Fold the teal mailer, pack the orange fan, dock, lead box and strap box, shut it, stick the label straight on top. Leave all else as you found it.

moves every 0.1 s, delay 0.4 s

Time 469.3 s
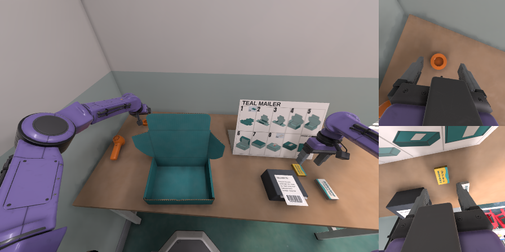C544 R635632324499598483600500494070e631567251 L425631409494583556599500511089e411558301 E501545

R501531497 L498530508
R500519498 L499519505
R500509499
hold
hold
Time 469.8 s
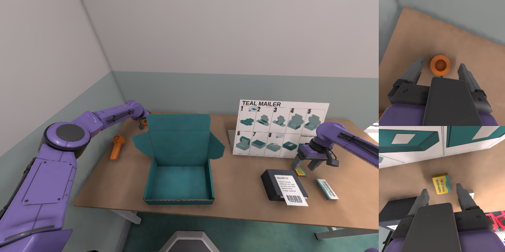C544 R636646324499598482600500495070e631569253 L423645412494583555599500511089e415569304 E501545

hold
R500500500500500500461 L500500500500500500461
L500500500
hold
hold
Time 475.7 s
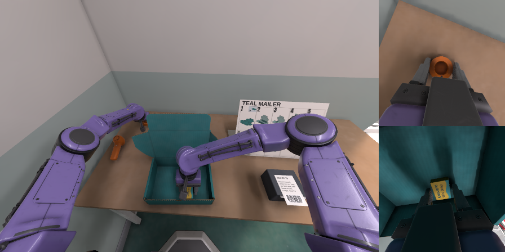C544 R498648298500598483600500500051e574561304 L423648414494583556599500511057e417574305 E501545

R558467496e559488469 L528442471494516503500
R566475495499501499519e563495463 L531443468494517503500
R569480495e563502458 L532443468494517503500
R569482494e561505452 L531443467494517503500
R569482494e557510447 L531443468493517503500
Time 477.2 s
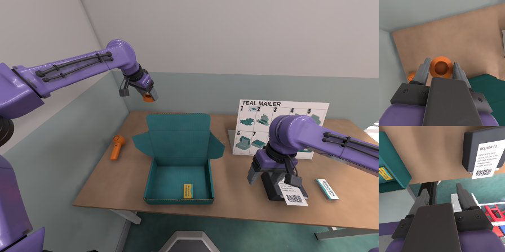C544 R564610294499599483600501499070e629561254 L454577378514591538588506453057e404535286 E501545

R569521506 L530470440499517497500
R569521507500501499500 L529470440500517497500
R570521506e497517479 L529470440500517496500
R570521506 L530472439500518496500
R570522506 L532478441499518496500
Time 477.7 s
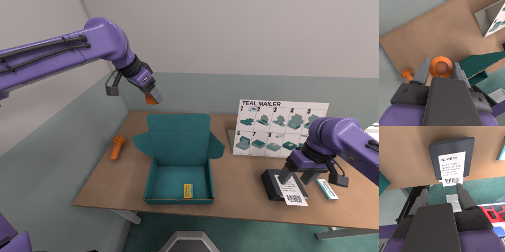C544 R593614296499598483600501499070e633579236 L467564354526591533574503433057e397530276 E501545

R569521507e498505495 L534499449499519496500e495502497
R569521507 L536522460500520496500e495509507
R569521506 L535545473500519496500e495515516
R567521506 L533557484500517496500e498518521
R559518505 L530563490500516497500e501519524
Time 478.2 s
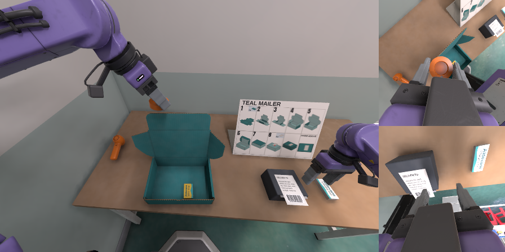C544 R622622299498599483600501499070e632587228 L479553329538589526556500417057e393527267 E501545

R548515504 L530565491501515497500e504520526
R531509502 L529565491501515497500
L529565491501515496500
R505501500 L528565492501515496500
L528565492501515496500e515525531
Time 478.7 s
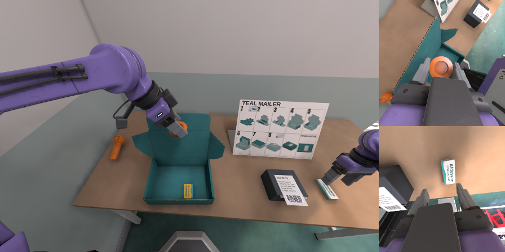C544 R649631302498598482600501498070e632588229 L493573320547587515533499406057e392532273 E501545

L527565492501514497500e517527531
L525566493501513497500e518529530
L519566494501510497500e517528526
L513565496501507498500e514527522
L507565497e513527519
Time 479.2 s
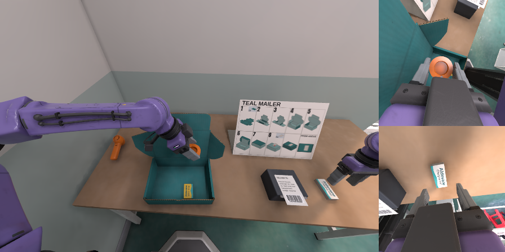C544 R654632302499599483600500499070e632588231 L505599316553584506512499401057e397540284 E501545

L503564498e511525516
L501561499e511524514
L500557500e510523512
L500547500e509520510
L500537499
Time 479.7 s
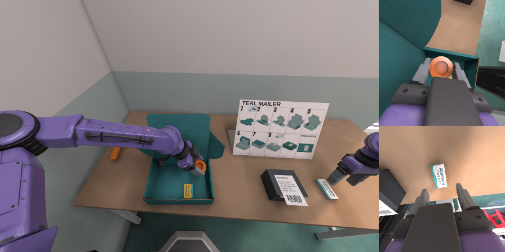C544 R654632302500599483600500499070e632588231 L512627314556583500500500400057e404552295 E501545

L500522500
L499511500500500500514
L500503500500500500512
hold
hold
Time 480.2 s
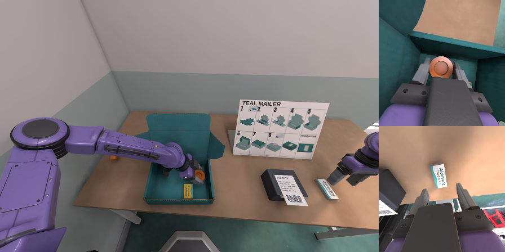C544 R654632302500599483600500499070e632588231 L512647314556583500500500400057e408561300 E501545

hold
hold
hold
hold
R498513499500501500500 L499484500
R496526499 L499466500
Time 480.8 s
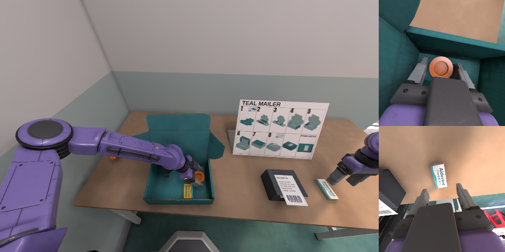C544 R654632302499599483600500499070e632588231 L512649314556583500500500400069e409563301 E501545

R496538497500502500500 L497447499500499500500e487474487
R496540497 L494439496499497502500e485469483
R498537497 L484439492499493506500e483462477
R498531497 L473444487498488510500e483457472
R499520498 L464452483497485513500
R499510499500500500461 L460459480497483514516
L457463479496482515500
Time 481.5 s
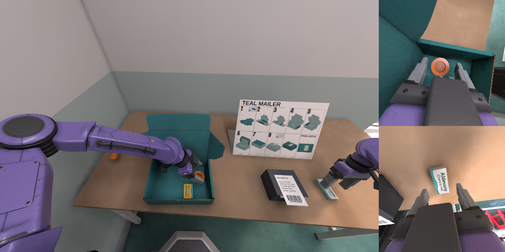C544 R653642301499598482600500497070e632590230 L511635314555583501501500400069e405555297 E501545

L456466480496481516500
L453467484495481516500
L450470490495482516500e486480463
L445474499494483516500e484489468
R500499500501500499490 L441478508492483517500e486494474
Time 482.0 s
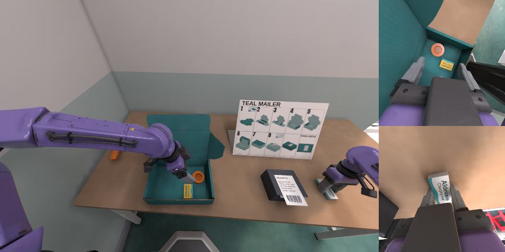C544 R653651301499598482600500497039e631593230 L497615308540591508522499402085e398538284 E501545

L437482516491483517500e489497479
R500500500 L435485521490483517500e492497483
L434486523491483516500e494497486
L433486524491483516500e498495489
L432485524491483517500e502493492
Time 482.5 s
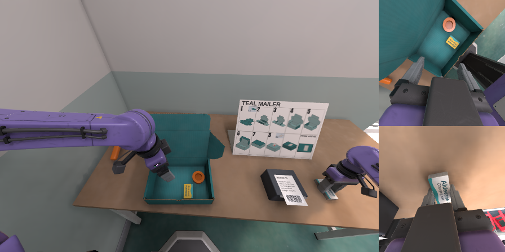C544 R653651301499598483600500497038e631593230 L476602304517598509546500411085e391530269 E501545

L432486524491483517500e506492495
L434489526491483516500e508492500
L436494529493482513500e508495505
L443506535496480509500e504502512
L450520540500479505500
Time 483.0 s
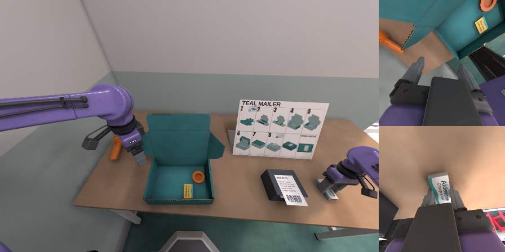C544 R653651301500599483600500497038e631593229 L449596313494600497566501425085e388529262 E501545

L458532544504478501500
L463539546506479498500
L467542547508479496500
L468543548508479495500e495527523
L468544548509479495500e496528523
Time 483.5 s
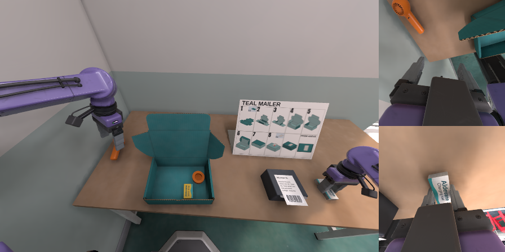C544 R653651301500599483600500497038e631593229 L424595326482597484583507445085e390528265 E501545

L468544548509479496500e498529524
L468544548509479496500
L469542547509480496500
L473536541508482496500
L477529533507486497500
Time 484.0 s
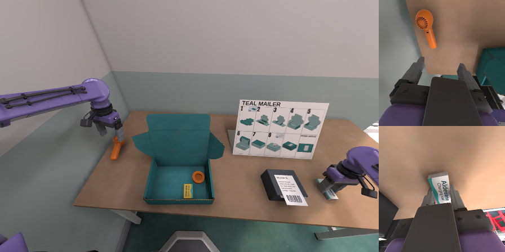C544 R653651301500599483600500497038e631593229 L410611345492599488596505473085e388538274 E501545

L486518520505491499500
L492509510
hold
L499501501
hold
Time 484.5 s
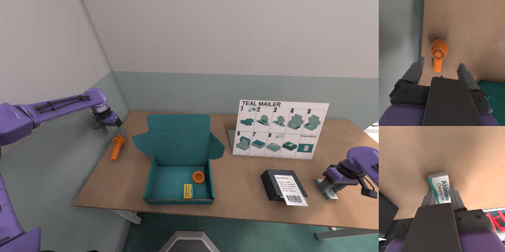C544 R653651301500599483600500497038e631593229 L399628363500600497600500500085e391549284 E501545

hold
hold
R499483500 L500513498
R495468499 L499527497
R480456499500497500500 L499540496500501499500
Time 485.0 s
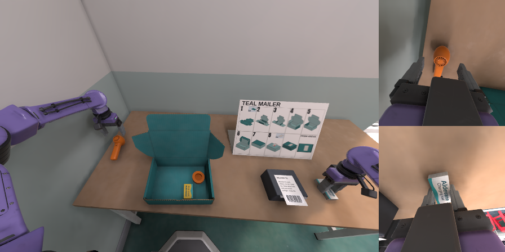C544 R653651301500599483600500497038e631593229 L397630366500600500600500504085e391551286 E501545

R462457498499495501500e501495494 L498543497e498519506
R447461497499492501500e501495493 L499539498e499518506
R440464496499491501500e501493495 L499533499e500517506
R438467496499491500500e502489499 L500521500
R438467496499491501500 L500511500500500501461
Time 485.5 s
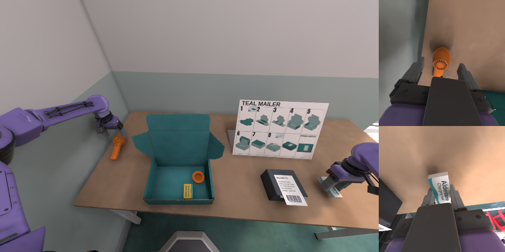C544 R651643301500599484600499497038e631592228 L396637365500600500600500504085e391553287 E501545

R437468496499491501500
R437468496499491501500 L500500500
R437468496499491501500
R437468496499491501500
R437468496499491501500
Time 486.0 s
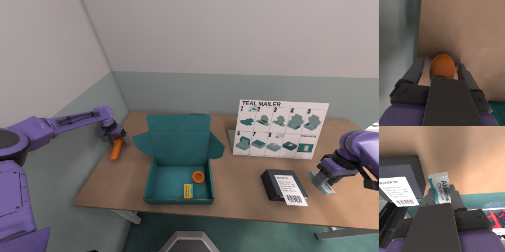C544 R628628299503599484600499509038e632589226 L396649365500600500600500503071e391559289 E501545

R436468495499491501500 L500499500500500500490
R436470496500491501500
R435473496500491501500
R433481498500491501500
R431490499499491501500
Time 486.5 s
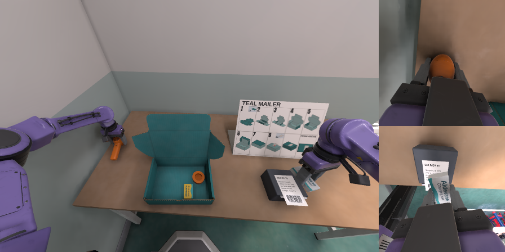C544 R602614298505599484598499522038e633580233 L396650365500600500600500503054e391559289 E501545

R430501501500491501500
R430508502500491501500 L500500500
R431512503500491501500e471472556
R431513503500491501500e465477558
R430514503500491502500e458482558
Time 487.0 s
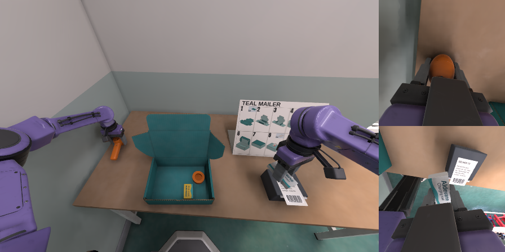C544 R575605297507598484594499535038e631566249 L396649365499600500600501503054e391559289 E501545

R430514503500491502500e452485556
R430514503500491502500e447489553
R430514503501491502500e444493549
R430514503501491501500e439498546
R430514503501491501500
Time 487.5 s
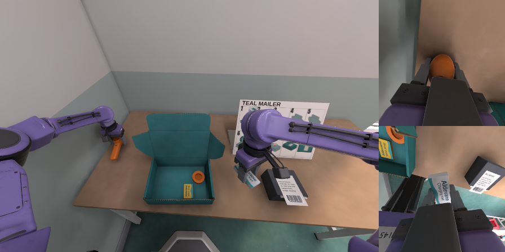C544 R546609298510598484588499547038e618553273 L396649365499600500600501503054e391559289 E501545

R430514503500491501500
R430513503500491502500e433506528
R430514503500491502500e433510523
R431515503501492501500e433514518
R435521503501492501500e435518513
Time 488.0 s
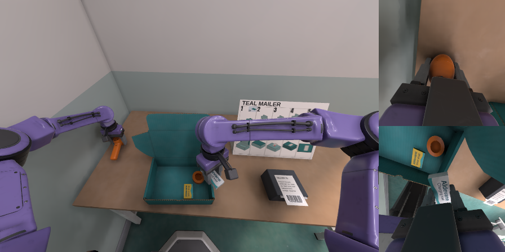C544 R517614299511598486582499558038e593549294 L396649365500600500600500503054e391559289 E501545

R442529502501493501500e442524509
R459542501
R476552501500497501500
R490557501e486535505
R497556500e492534504
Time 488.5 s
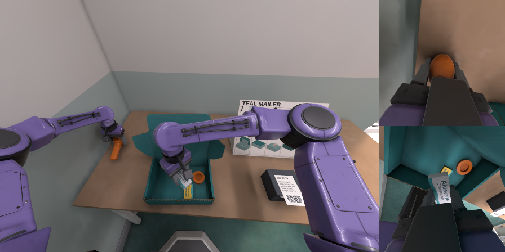C544 R489621301513598487574499567038e564553304 L396650365500600500600500503054e391559289 E501545

R499547500e496530503
R500536500501500501500e499523502
R500521500e499514501
R501511500501500501515
R500503500500500500513
